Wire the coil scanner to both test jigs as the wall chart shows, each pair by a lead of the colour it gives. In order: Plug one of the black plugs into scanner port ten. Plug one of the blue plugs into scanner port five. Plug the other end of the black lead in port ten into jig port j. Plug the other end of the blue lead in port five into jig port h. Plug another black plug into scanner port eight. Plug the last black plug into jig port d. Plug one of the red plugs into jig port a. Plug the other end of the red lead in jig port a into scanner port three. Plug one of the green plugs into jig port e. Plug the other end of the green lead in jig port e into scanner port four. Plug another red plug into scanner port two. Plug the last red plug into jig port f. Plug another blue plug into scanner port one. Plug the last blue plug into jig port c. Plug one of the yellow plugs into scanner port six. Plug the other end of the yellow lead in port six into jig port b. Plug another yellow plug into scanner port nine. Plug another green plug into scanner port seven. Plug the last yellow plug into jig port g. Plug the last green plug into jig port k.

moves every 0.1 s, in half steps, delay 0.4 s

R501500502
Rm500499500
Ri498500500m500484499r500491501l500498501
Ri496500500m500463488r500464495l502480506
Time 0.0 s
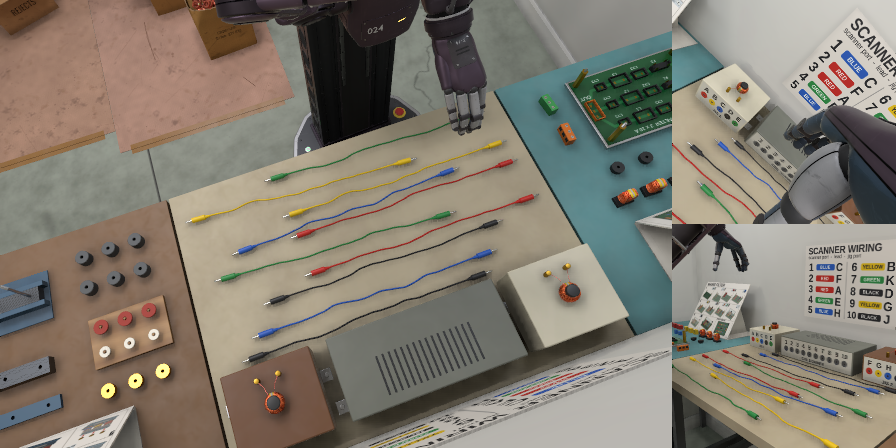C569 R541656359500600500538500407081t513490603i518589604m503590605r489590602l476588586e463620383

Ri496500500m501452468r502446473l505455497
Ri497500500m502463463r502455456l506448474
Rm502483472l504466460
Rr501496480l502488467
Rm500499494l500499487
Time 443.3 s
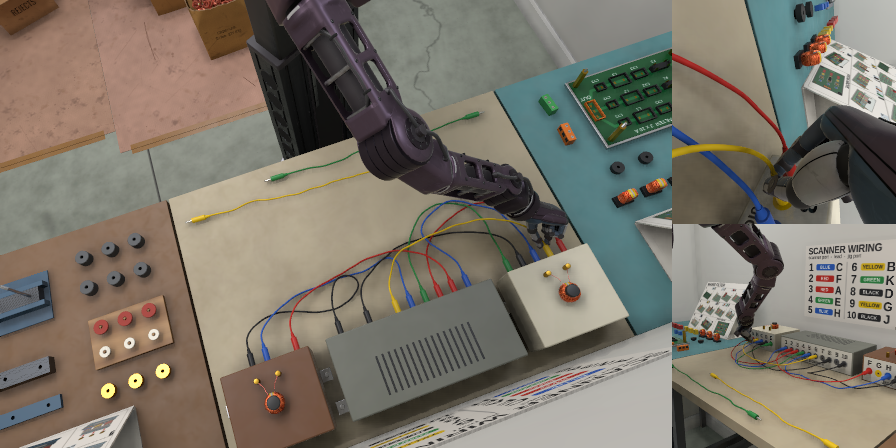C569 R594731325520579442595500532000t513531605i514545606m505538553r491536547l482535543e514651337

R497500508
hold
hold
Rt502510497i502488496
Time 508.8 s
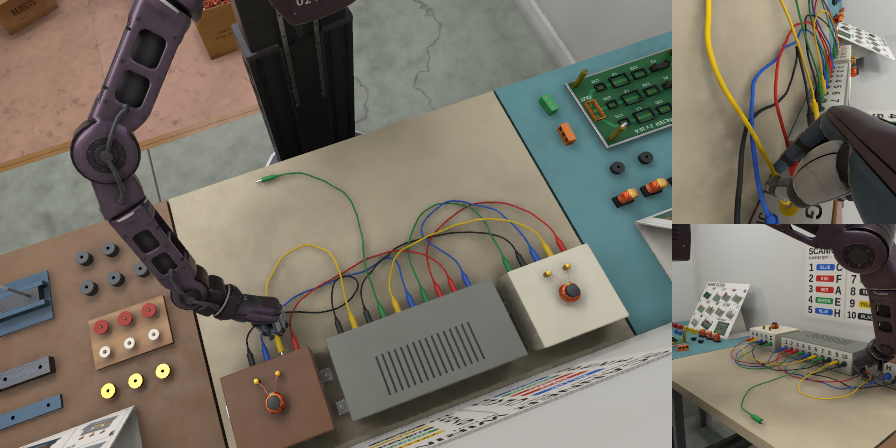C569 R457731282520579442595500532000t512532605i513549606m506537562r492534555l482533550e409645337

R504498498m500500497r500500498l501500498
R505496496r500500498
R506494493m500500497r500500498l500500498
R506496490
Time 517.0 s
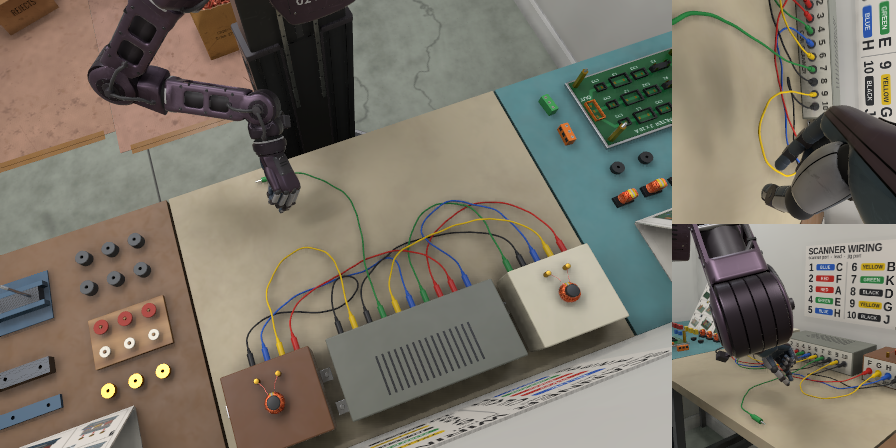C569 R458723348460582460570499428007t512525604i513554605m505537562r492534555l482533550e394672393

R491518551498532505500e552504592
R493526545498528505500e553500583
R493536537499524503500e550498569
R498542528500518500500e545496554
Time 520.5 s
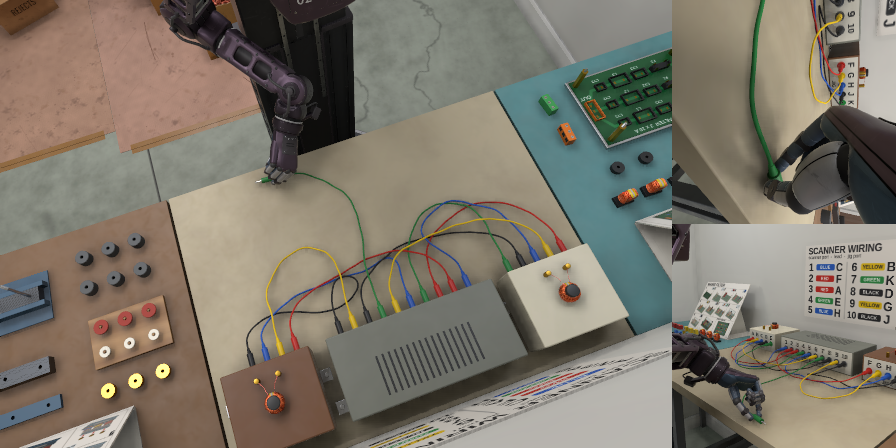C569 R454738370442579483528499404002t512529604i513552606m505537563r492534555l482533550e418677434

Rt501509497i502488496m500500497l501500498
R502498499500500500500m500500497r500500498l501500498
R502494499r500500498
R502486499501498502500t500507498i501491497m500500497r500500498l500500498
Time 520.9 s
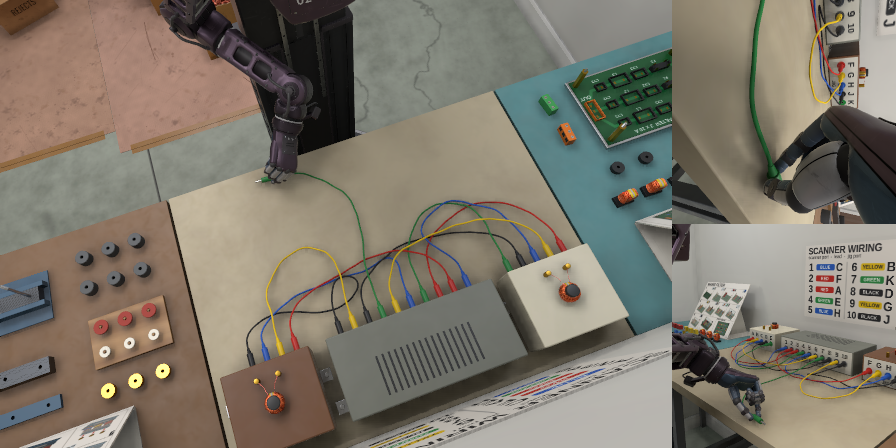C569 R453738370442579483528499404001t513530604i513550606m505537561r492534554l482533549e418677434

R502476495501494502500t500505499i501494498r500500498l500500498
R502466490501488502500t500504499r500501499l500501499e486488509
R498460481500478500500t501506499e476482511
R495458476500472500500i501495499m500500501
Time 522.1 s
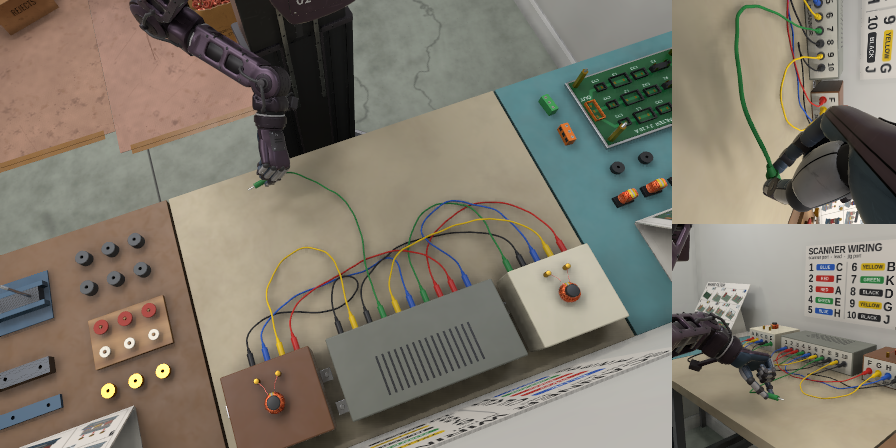C569 R451725361449579467554500416001t513530605i514550606m505537557r492535550l482534545e404672429

R483488441500468500500
R483488441500468500500
R483486440500468500500
R483486440500468500500
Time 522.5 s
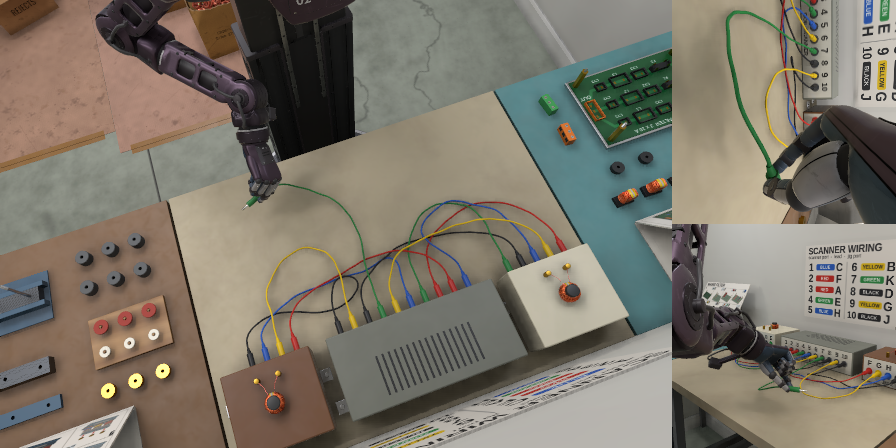C569 R448721350457579457571500429001t513530605i514550606m505537557r492535550l482534545e392668415

R484484439500468500500
R484484439500468500500
R484484439500468500500
R483484440500468500500
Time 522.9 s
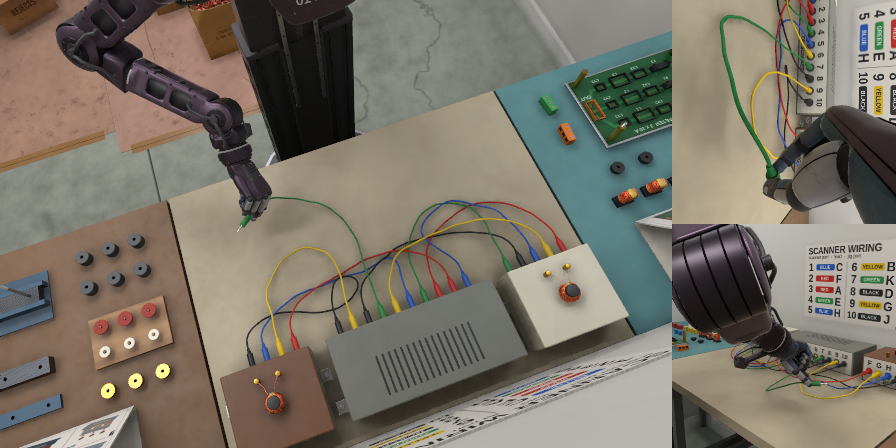C569 R445719339467579449584500446001t513530605i514550606m505537557r492535550l482534545e382659400

R483484440500468500500
R483484440500468500500
R484486439500468500500
R484486439500468500500
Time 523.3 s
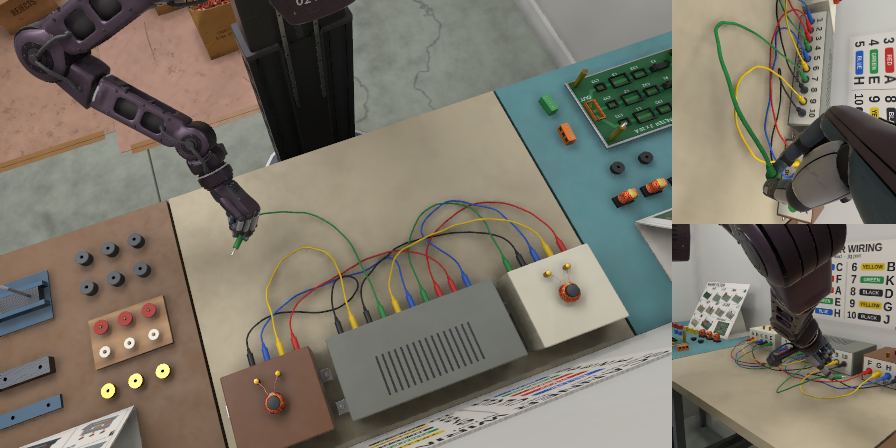C569 R442716327479579443594500465001t513530605i514550606m505537557r492535550l482534545e377647385

R484486439500468500500
R483486440500468500500
R481486441500468500500
R481484441500470500500
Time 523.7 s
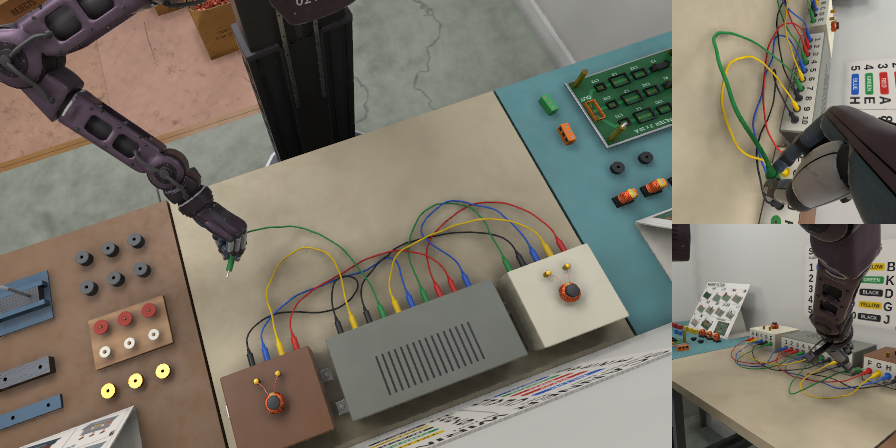C569 R438713316492579440599500486001t513530605i514550606m505537557r492535550l482534545e376636373

R483484446500472500500
R487488453500474500500
R490490460500478500500t501506498i500493498l500500501
R491492467500484500500
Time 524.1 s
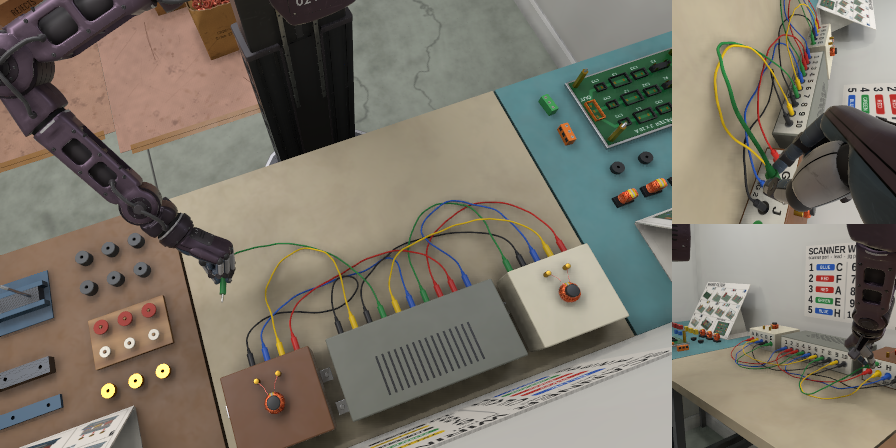C569 R435711304505579439600500508001t513530605i514550606m505537557r492535550l482534545e378629363

R495492476501488502500
R497494484499492503500
R500496491498494501500
R501498497500498500500
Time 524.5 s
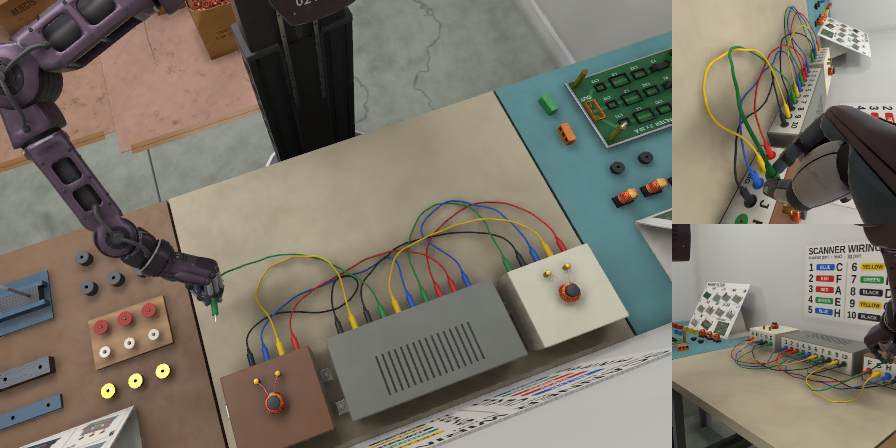C569 R432708294516579441597500525001t513530605i513550606m505537557r492535550l482534545e381632359

hold
hold
hold
hold
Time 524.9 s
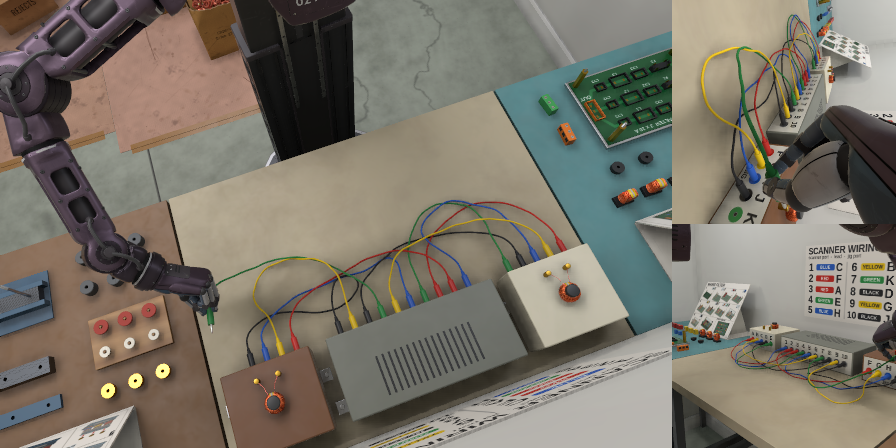C569 R431708290519579442595500531001t513530604i513550606m505537557r492535550l482534546e383634357

hold
hold
R501498502
Rt499505498i501494498r500500501
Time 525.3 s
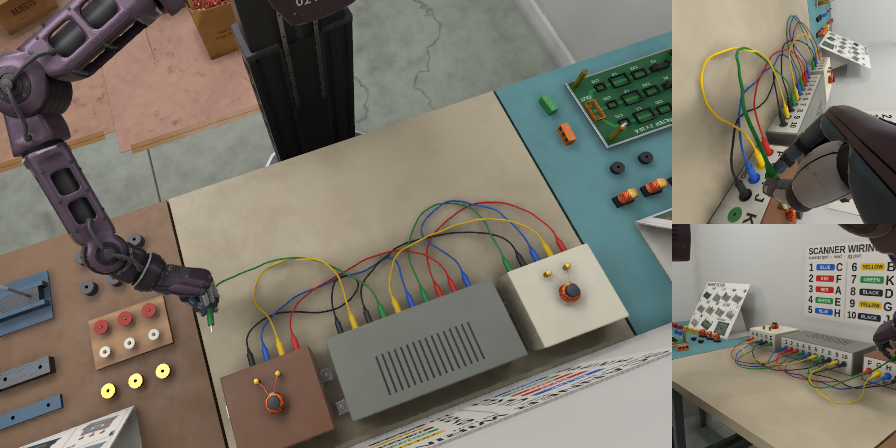C569 R431707290519579442595500532001t514530604i513550606m505537557r492535550l482534546e383634357

hold
hold
hold
hold
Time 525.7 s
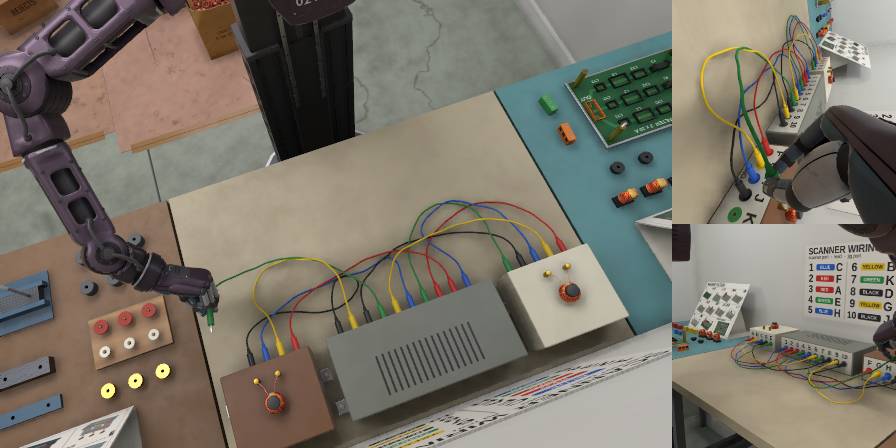C569 R431707290519579442595500532000t514530604i513550606m505537557r492535550l482534546e383634357

hold
hold
hold
R503504501
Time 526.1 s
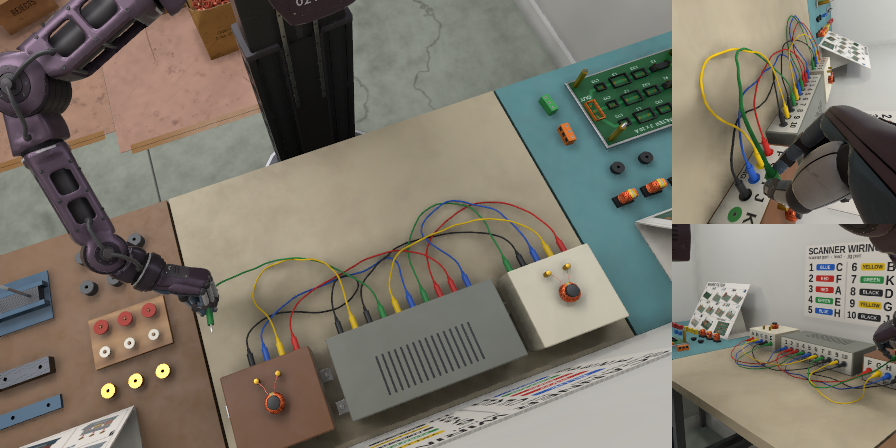C569 R431707290519579442595500532001t513530604i513549606m505537557r492535551l482534546e383634357

R503518501e500524504
R503536501e500542504
R501550502e501554502
R501554502e503556501
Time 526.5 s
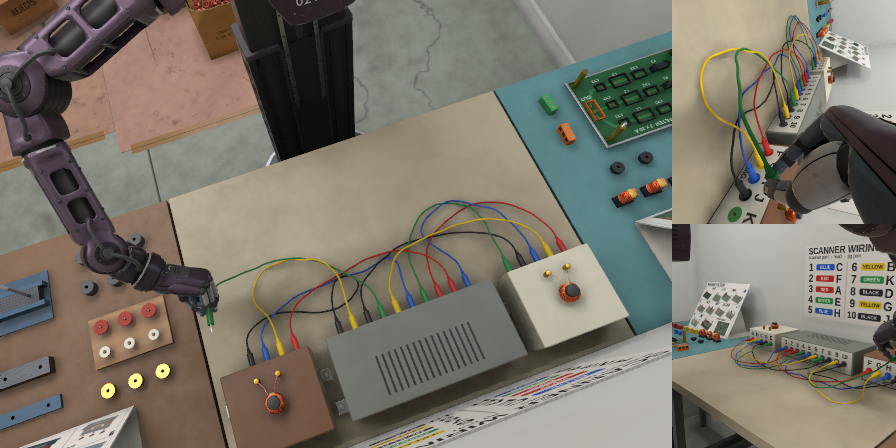C569 R431707290519579442595500532001t513530604i513549606m505537557r492535551l482534546e383634357

R503552501e503552501
R503542501e500546500
R502526499e496532500
hold
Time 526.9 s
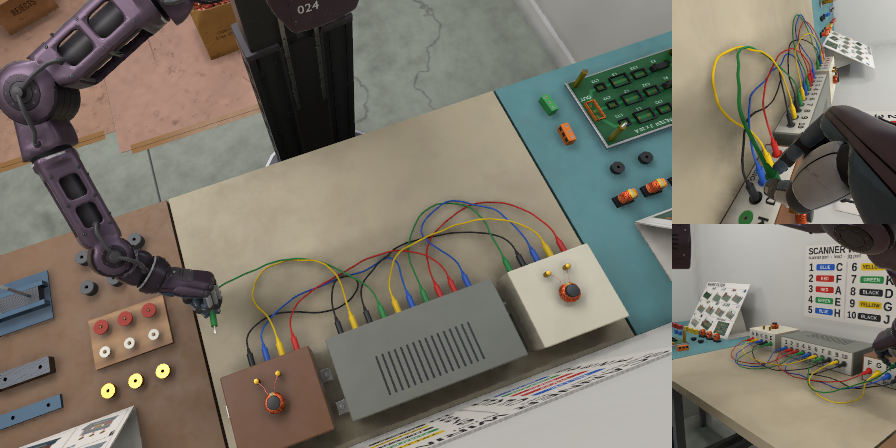C569 R431713290519579442595500532001t513530604i513549606m505537557r492535551l482534546e383641357

hold
hold
hold
hold
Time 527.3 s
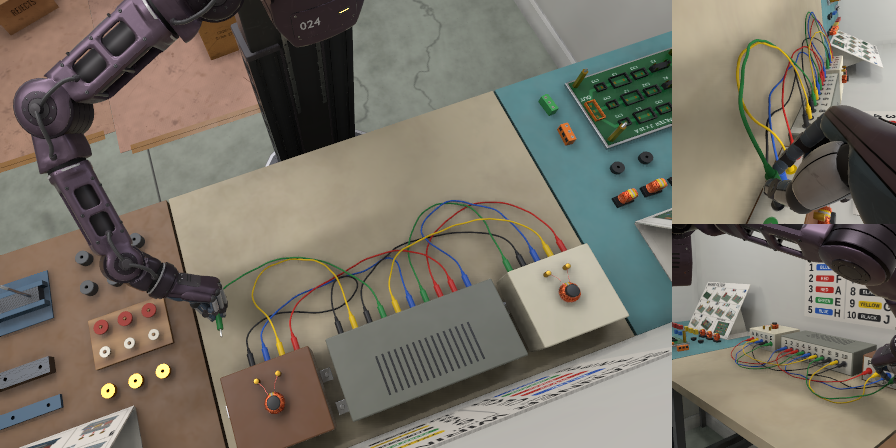C569 R431722290519579442595500532001t513530604i513549606m505537557r492535551l482534546e383650357

R504504498
R505506496
R507508488
R509512482
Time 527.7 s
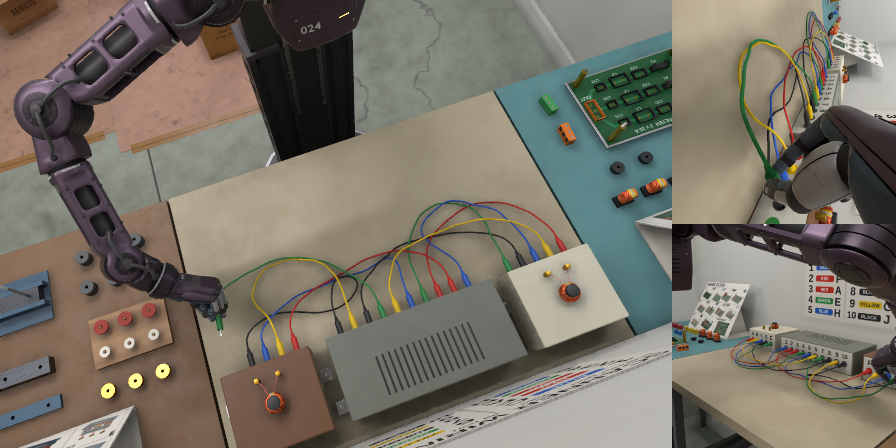C569 R431722290519579442595500532001t513530604i513549606m505537557r492535551l482534546e383650357

R510514475499500498500
R511518473
R511518471
R513520472
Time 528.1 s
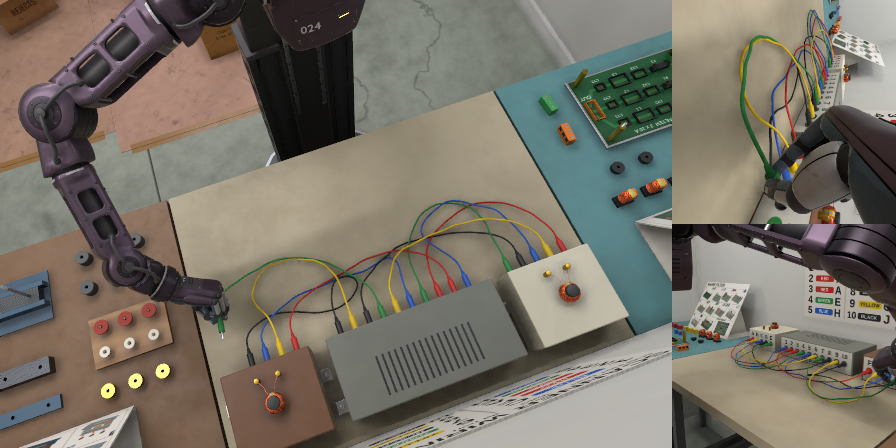C569 R431724289519579442595500532001t513530604i513549606m505537557r492535551l482534546e384651357

R511518473
R512514474
R509508478
R509504482
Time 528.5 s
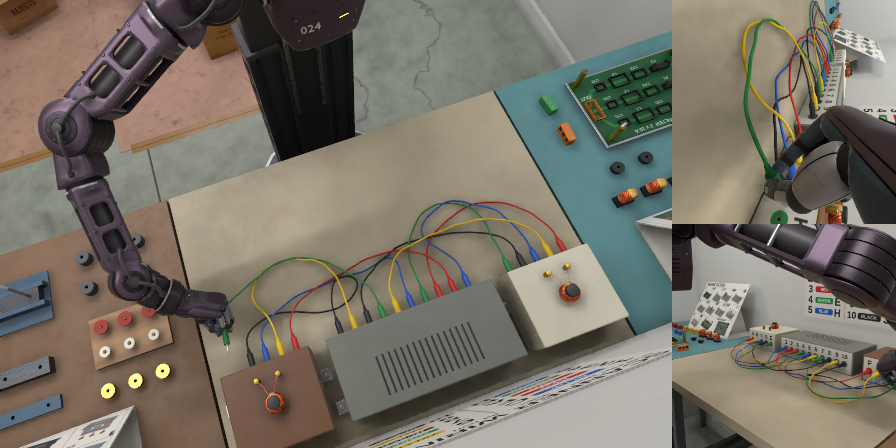C569 R433727283520579442595499532001t513530604i513549606m505537557r492535551l482534546e388657354

R506502488
R505502491
hold
R504500498
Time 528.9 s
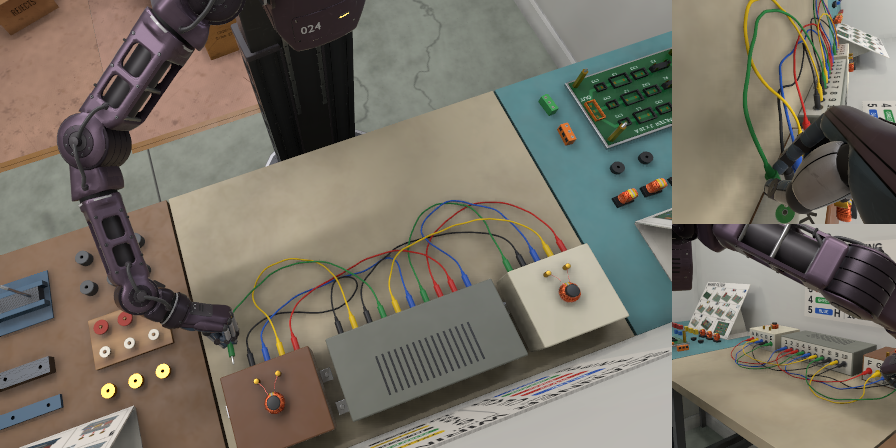C569 R435730278520579442595499532001t513530604i513549606m505537557r492535551l482534546e393662350

R503498501
hold
hold
hold
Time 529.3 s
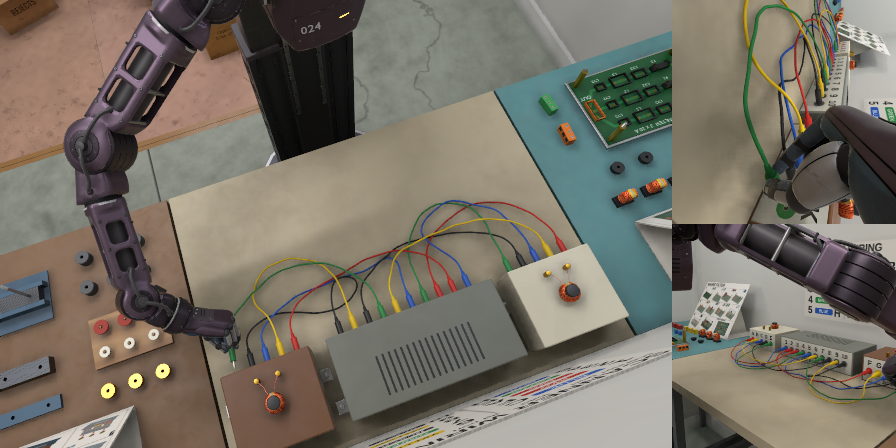C569 R436730276520579442595499532001t513530604i513549606m505537557r492535551l482534546e396663349

hold
R502498499505496502500
R503498496508494503500
R505498496511494504500
R505500496509494505500
R505500496506496504500
R505498496503498501500
R502498495
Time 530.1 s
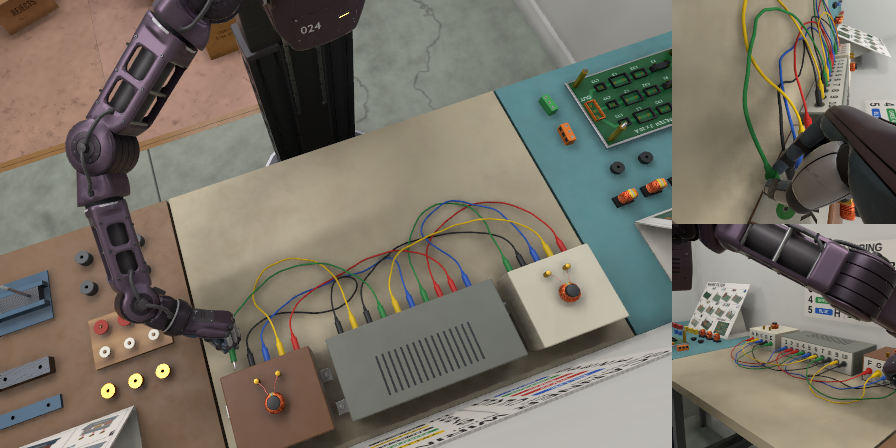C569 R436730276520581445594499534001t513530604i513549606m505537557r492535551l482534546e397663347

R503498496
R503498496t501506499i501495499
R505498496
R505498496
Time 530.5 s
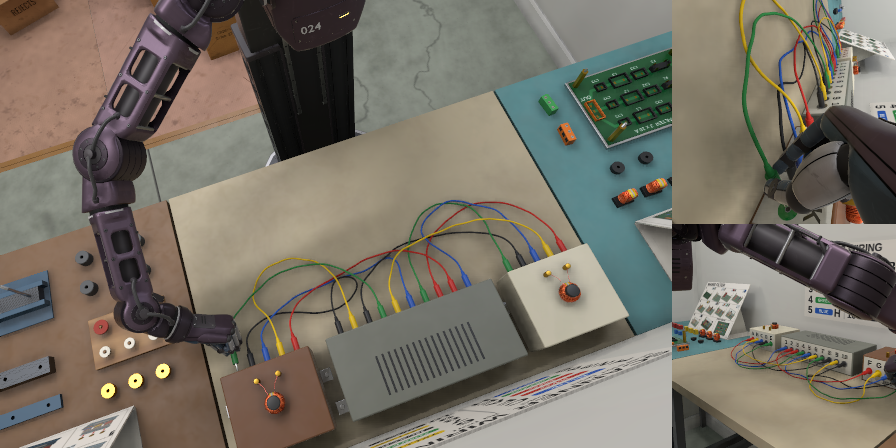C569 R436730275520583449593500536001t513530604i513549606m505537557r492535551l482534546e400663345

R503498496
R503498496
R503498496
R505498496
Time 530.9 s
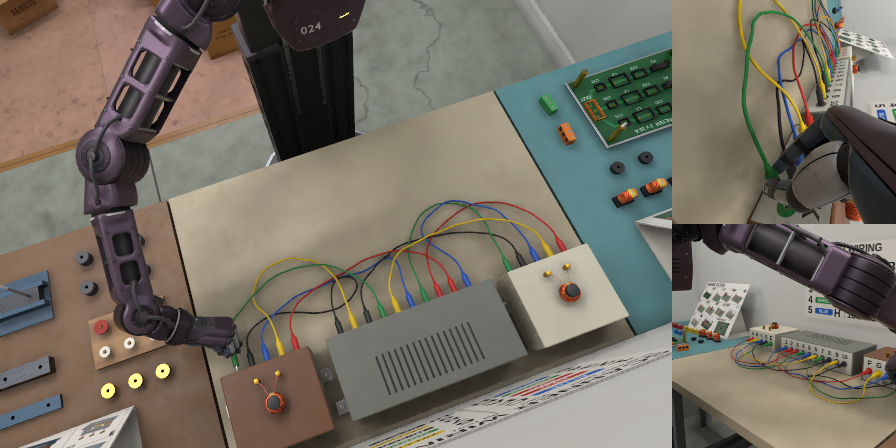C569 R437730274520583449593499536000t513530604i513550606m505537557r492535551l482534546e401664344

R505498496
R503498496
R501498502t500506498i501493498r500500499
Rt499506498l500500499
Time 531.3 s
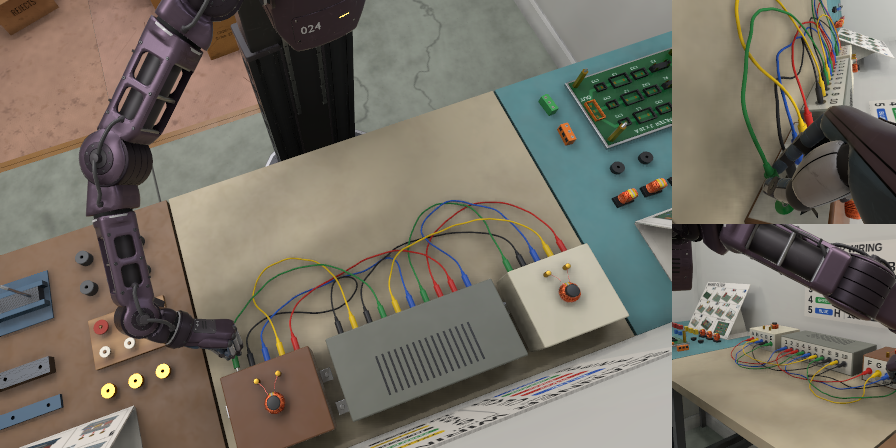C569 R437730273520583449593499536000t513531605i513550606m505537557r492535551l482534546e403664343

Rm500500499
hold
hold
hold
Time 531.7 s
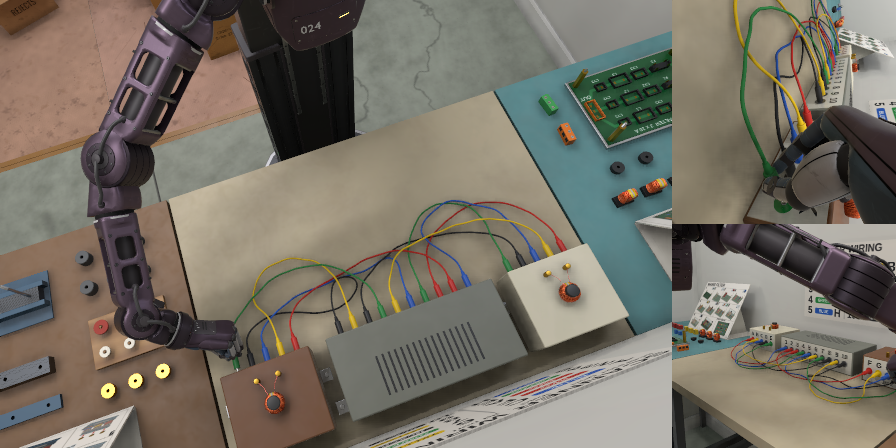C569 R437730273521583449593499536000t514531605i513550606m505537557r492535551l482534546e403664342

Rt499503499i500495499
Rt500501500i500499500
Rt500498500i500502500
Rt500496500i500504500
Rt500496500i500504500
hold
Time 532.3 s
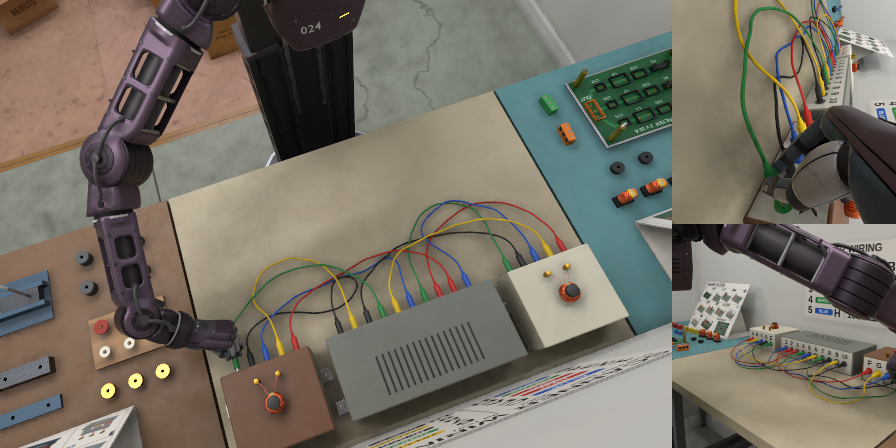C569 R437730273520583449593499536000t514530605i513550607m505537556r492535550l482534545e403664343

Ri500502499m500500502r500500502l500500501
Rt499500500i499500499m500499503r500500503l500500502
Rt499500500i499499499m500499504
Rm500499503
R502500504i500499500m500500502r500500502l500500501
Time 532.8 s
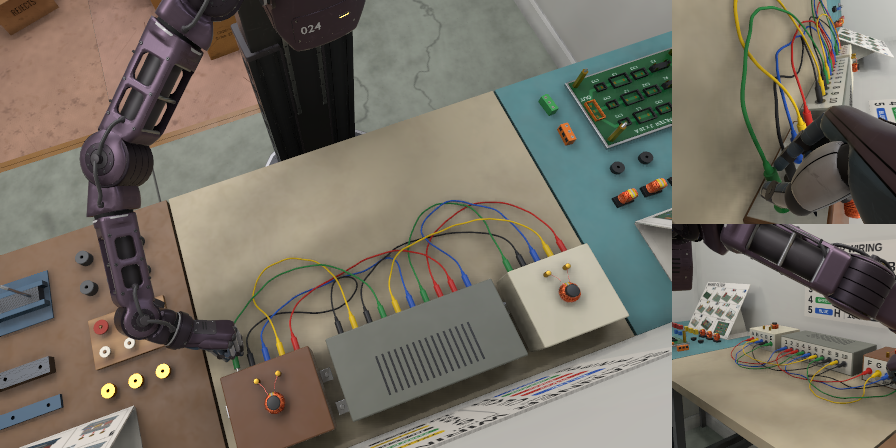C569 R437730272520583449593499536006t514526605i513554607m505537556r492535550l482534545e403664343

R501502506497502499500m500500502r500499502l500499503
R500504509495504498500r500499502
R499504512492506497500
R497504512492506497500m500501501
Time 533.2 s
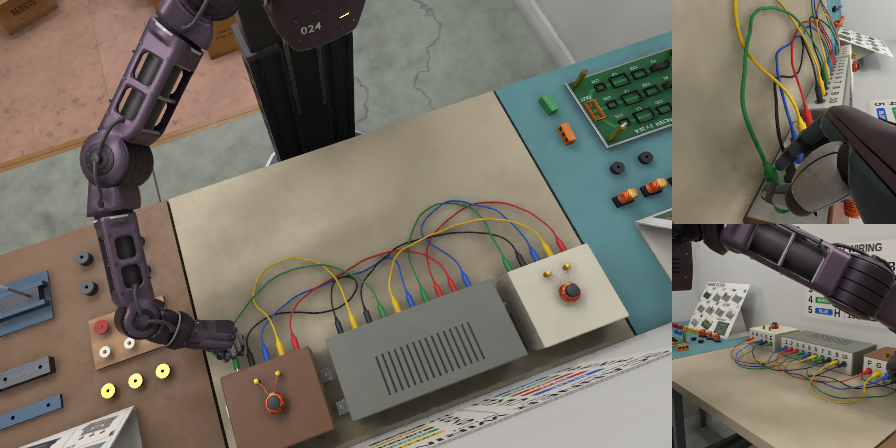C569 R437730273520583449593499536006t513526605i513554606m505536560r492535553l482534547e403664343

R497504512493506499500
R500504509493504499500
R500502504
hold
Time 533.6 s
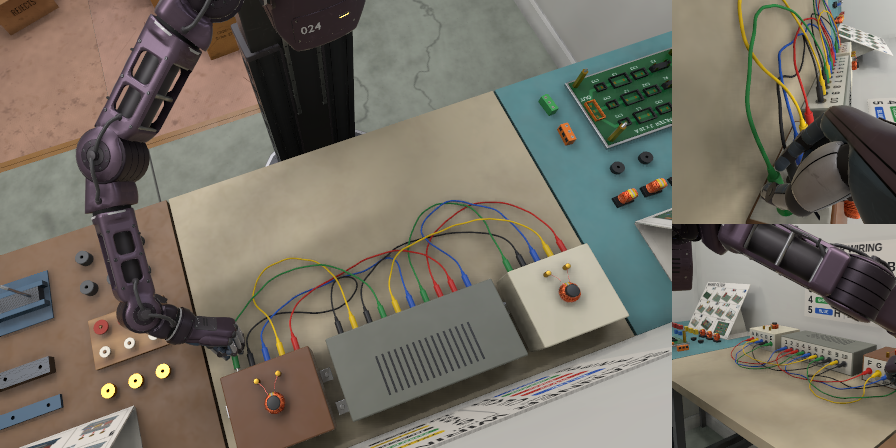C569 R437731274520581445594499533006t513526605i513553606m505536561r492534555l482533550e401664345

hold
hold
hold
R504498503t500504500i501495500
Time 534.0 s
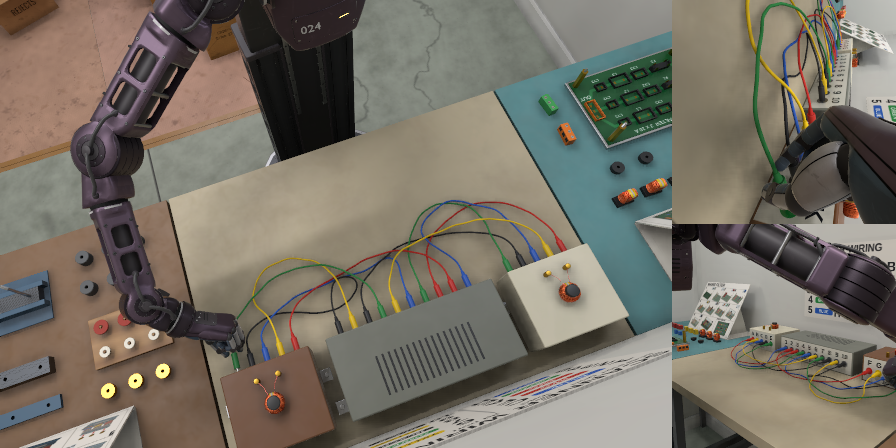C569 R436732275519579442595500531006t513526605i513553606m505537562r492534555l482533550e398665347

Rt500506500i501494500
Ri501494500
R501498502t500506500i501494500
Rt500503500i500495500
Rt500505498i500494498
Rt500506497i501493497m500500497r500500498l501500498
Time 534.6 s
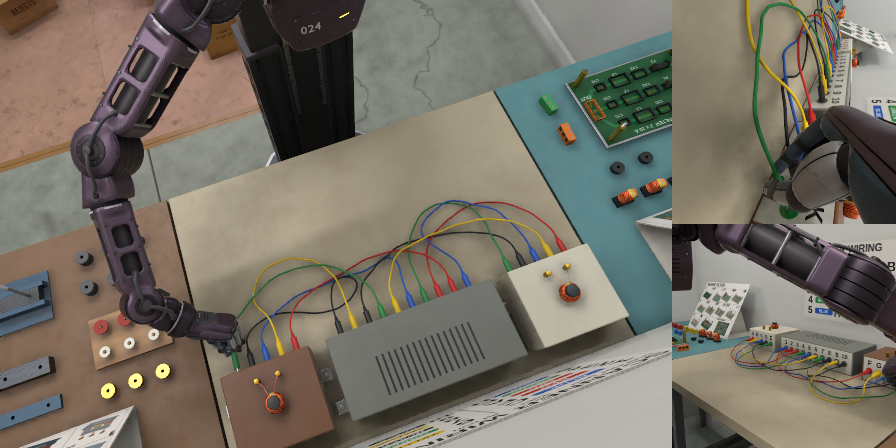C569 R437732275519579442595500531000t513530605i514549606m505537562r492534555l482533550e398665348

Rt500510497i501492497
Rt501510497i502491497r500500497
Rm500500497l500500498
R502498499i502490497r500500498l500500498
